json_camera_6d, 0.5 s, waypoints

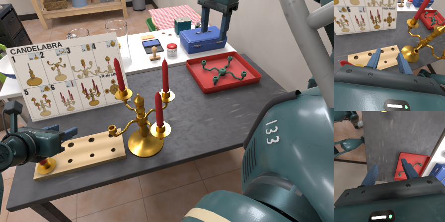R 144 -245 634, 3 70 71, -60 -55 58, 65. L -282 53 562, 17 -17 97, 98 11 -15, 46. Base. Camera 635, -3 -70 -71
{"right": {"position": [0.144, -0.245, 0.634], "rotation": [-0.798, 0.446, -0.405, -0.601, -0.553, 0.576], "gripper": 0.065}, "left": {"position": [-0.282, 0.053, 0.562], "rotation": [0.082, -0.979, -0.185, 0.982, 0.111, -0.152], "gripper": 0.046}, "base": [0.000, 0.000, 0.000]}

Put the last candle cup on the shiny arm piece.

{"right": {"position": [0.144, -0.245, 0.634], "rotation": [-0.798, 0.446, -0.405, -0.602, -0.553, 0.576], "gripper": 0.065}, "left": {"position": [-0.384, 0.195, 0.624], "rotation": [-0.191, -0.963, -0.188, 0.957, -0.226, 0.184], "gripper": 0.046}, "base": [0.000, 0.000, 0.000]}
